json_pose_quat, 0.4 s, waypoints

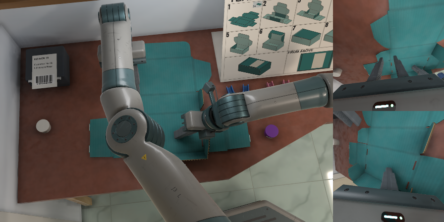R 524 261 16, 12 48 -87, -12 -86 -49, 0. L 687 373 64, -39 4 -92, -17 -99 3, 38. Base. Camera 254 376 1072, 32 -9 -94, -26 -96 0
{"right": {"position": [0.524, 0.261, 0.016], "rotation": [0.253, -0.964, 0.074, -0.044], "gripper": 0.000}, "left": {"position": [0.687, 0.373, 0.064], "rotation": [0.001, -0.976, 0.086, 0.201], "gripper": 0.038}, "base": [0.000, 0.000, 0.000]}

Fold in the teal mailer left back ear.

{"right": {"position": [0.525, 0.262, 0.017], "rotation": [0.249, -0.965, 0.075, -0.044]}, "left": {"position": [0.679, 0.379, 0.069], "rotation": [-0.011, -0.987, 0.090, 0.134]}}
